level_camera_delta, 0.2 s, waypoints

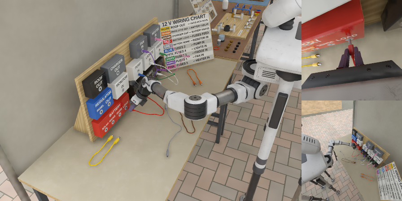R -153 985 1209, -50 86 12, 46 14 88, 16. Base. Camera 1051, -3 61 79, 100 4 0

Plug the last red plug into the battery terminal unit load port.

R499500500500500500484 B500500500
